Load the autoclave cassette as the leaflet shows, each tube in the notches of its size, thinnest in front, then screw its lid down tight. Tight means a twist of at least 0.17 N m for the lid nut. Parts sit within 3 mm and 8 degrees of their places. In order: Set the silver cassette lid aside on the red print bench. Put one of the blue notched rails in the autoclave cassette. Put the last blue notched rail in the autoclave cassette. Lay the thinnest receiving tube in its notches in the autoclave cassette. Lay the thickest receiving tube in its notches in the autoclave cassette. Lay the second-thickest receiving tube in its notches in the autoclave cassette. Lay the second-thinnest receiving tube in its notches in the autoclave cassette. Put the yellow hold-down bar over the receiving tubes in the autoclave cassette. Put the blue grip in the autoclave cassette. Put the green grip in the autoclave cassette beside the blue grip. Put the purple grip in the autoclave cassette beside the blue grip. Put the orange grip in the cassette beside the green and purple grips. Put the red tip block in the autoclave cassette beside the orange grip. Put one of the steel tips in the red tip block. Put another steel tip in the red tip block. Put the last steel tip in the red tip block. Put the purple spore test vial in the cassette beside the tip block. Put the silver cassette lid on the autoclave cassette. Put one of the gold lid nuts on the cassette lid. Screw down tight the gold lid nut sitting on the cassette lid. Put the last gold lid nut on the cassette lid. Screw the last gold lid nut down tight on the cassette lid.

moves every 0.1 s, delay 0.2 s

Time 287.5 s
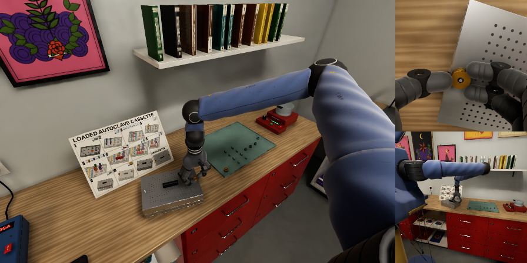C536 R497671392499600500409499460014t500478658i515515661m485514661e599551389

R500499498500550500500e503505499
R500499498500551500500
R500499498500550500500
R500499498500549500500e504507499
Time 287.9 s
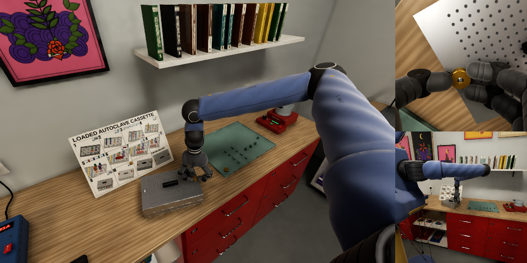C536 R497672391499600500405500531014t500478658i515515661m485514661e600554389

R500499498500541500500t500503499i500496498m500496498
R500499498500523500500t500501500i500499500m500499500
Rt500499500i500501500m500501500
Rt500497500i500503500m500503500
